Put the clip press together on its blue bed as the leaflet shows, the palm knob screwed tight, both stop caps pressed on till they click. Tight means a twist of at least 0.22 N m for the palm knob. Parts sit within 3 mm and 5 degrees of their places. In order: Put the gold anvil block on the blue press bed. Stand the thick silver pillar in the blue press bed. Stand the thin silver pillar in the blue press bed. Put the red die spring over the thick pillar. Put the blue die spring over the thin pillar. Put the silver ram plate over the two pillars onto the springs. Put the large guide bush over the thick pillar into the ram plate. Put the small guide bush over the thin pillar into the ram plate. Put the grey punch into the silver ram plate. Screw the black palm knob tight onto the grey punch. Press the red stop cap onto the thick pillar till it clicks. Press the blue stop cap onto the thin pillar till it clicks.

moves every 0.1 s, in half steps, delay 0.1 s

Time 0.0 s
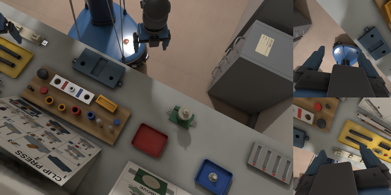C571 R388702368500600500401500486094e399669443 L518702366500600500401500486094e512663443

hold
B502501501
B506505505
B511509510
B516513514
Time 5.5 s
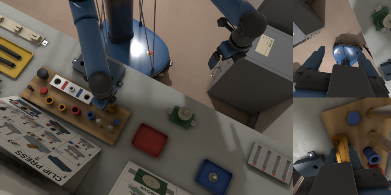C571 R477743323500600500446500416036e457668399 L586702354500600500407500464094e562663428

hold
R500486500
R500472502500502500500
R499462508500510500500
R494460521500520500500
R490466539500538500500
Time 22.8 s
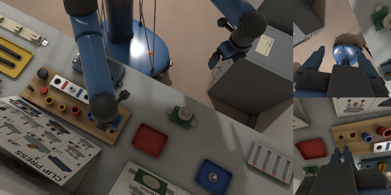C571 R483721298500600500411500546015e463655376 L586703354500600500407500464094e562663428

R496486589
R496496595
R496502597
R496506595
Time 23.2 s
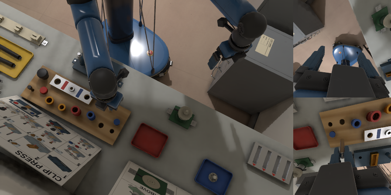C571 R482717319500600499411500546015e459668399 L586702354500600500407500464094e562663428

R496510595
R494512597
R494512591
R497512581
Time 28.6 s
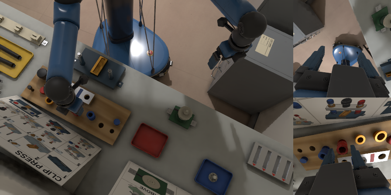C571 R447735314500600500411500546046e449666394 L586702354500600500407500464094e562663428

R500516500
R500506500
hold
hold
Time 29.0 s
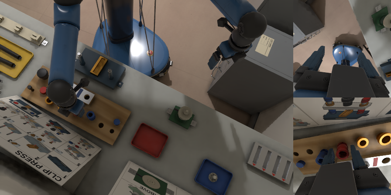C571 R448740314500600500411500546041e449666393 L586702354500600500407500464094e562663428

hold
hold
hold
R500478502
R501456506
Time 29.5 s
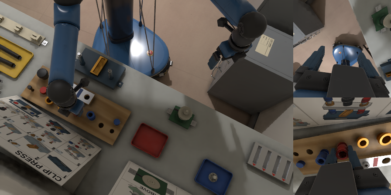C571 R448740314500600500411500546033e449666393 L586702354500600500407500464094e562663428

R501442524
R501436546
R502440572
R504448592
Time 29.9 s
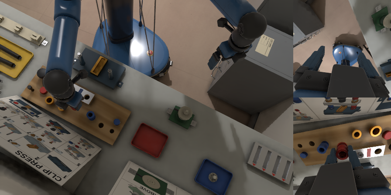C571 R448728319500600499411500546033e449668400 L586703354500600500407500464094e562663428

R505456604
R503462606
R503464606
R503466604
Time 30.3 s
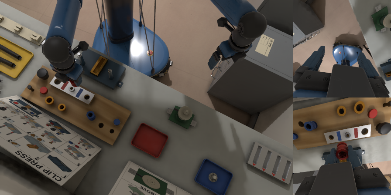C571 R448717341500600499411501546033e449673420 L586702354500600500407500464094e562663428

R503476600
R504486590
R503498566
R500508540
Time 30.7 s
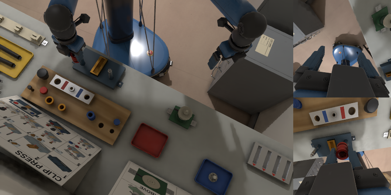C571 R449712364500600499411500546033e450672444 L586702354500600500407500464094e562663428

R500508518
hold
hold
hold
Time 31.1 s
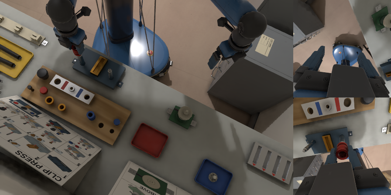C571 R449713368500600500411500546033e450671446 L586702354500600500407500464094e562663428

R500506502
R500514502
R500516500
R500516500
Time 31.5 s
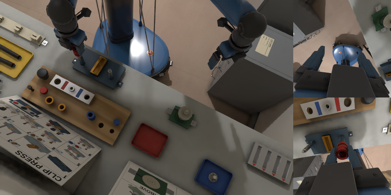C571 R449715368500600500411500546033e450671447 L586702354500600500407500464094e562663428

R500518500
R500522500
R500534502
R500548502
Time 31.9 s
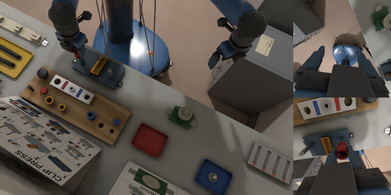C571 R449719368500600500411500546033e450671447 L586702354500600500407500464094e562663428

R500560500
R500562500
R500550500
R500536500
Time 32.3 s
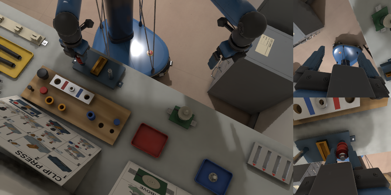C571 R449732368500600500411500546033e450671448 L586702354500600500407500464094e562663428

R500524500
R500512500
R500504500
hold
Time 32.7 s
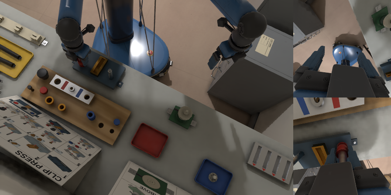C571 R449738368500600500411500546033e450671448 L586702354500600500407500464094e562663428

hold
R500502500500500500515
R500502500500500500513
hold
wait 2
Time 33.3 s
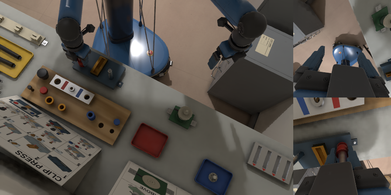C571 R449738368500600500411500546033e450671448 L586702354500600500407500464094e562663428

hold
R500494500
R500474500
R500454502
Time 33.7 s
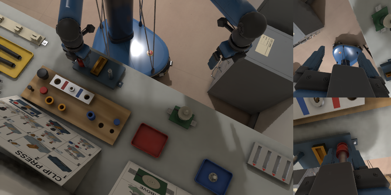C571 R449738368500600500411500546046e450671448 L586702354500600500407500464094e562663428

R500440502
R500434498
R503438488
R507448471
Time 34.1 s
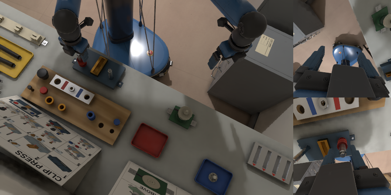C571 R449726368500600499411500546046e450671448 L586702354500600500407500464094e562663428

R512468446
R516486424500500500496
R518502410
R522512403
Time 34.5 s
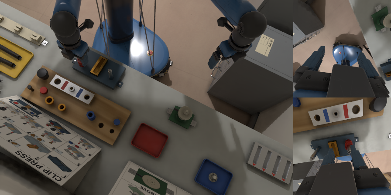C571 R452718357500600499411500546046e449673436 L586702354500600500407500464094e562663428

R522520401
R522524403500500500500
R522526403
R522530403
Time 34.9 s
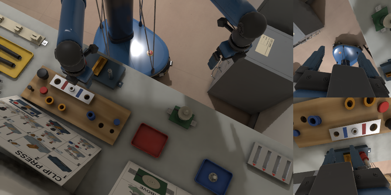C571 R457722335500600500411500546042e451672414 L586702354500600500407500464094e562663428

R520530407
R517528418
R512524440
R508520465
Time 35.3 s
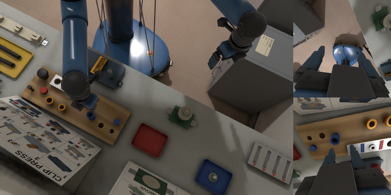C571 R461729315500600501411499546042e453666394 L586702354500600500407500464094e562663428

R504510485
R500502496
hold
hold
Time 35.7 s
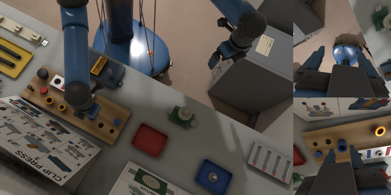C571 R462732310500600500411500546042e454664389 L586702354500600500407500464094e562663428

R500516500
R502532500
R502534500
R500528500500500500478
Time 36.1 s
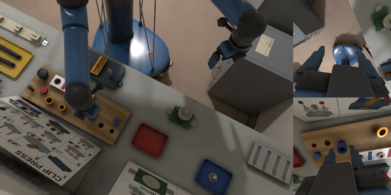C571 R462735310500600500411500546042e454664388 L586702354500600500407500464094e562663428

R500516500
R500508500
hold
R500500502
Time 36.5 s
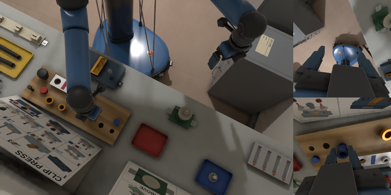C571 R463740309500600500411500546029e454663387 L586702354500600500407500464094e562663428

hold
hold
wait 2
R500488502
R500474504500498500500
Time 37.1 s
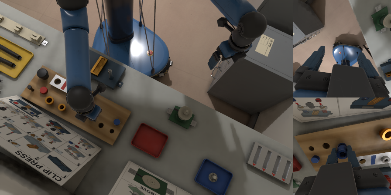C571 R463739310500600500411500546029e454663388 L586702354500600500407500464094e562663428

R505460513500492500500
R513456531500486500500
R519454548500476500500
R525450560500468500500
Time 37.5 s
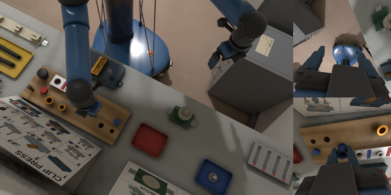C571 R464732313500600500409500541029e454666392 L586703354500600500407500464094e562663428

R527450565502464500500
R529452567502464500500
R529454567500464500500
R529456567500464500500
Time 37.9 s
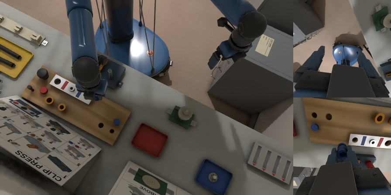C571 R470721327500600500401500516029e454670405 L586702354500600500407500464094e562663428

R528464569502464500500
R528472569502464500500
R527482563502466500500
R524492558502470500500
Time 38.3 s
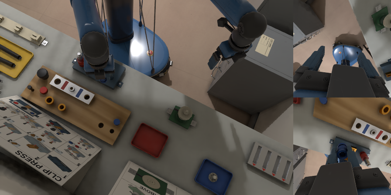C571 R476713342500600499401500488029e453672417 L586702354500600500407500464094e562663428

R519502542500478500500
R511508525500486500500
R505506510
hold
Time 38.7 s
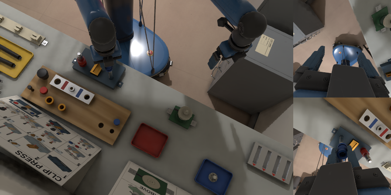C571 R480713352500600500404500471029e451673424 L586702354500600500407500464094e562663428

hold
hold
R500506502500498500500
R500514500
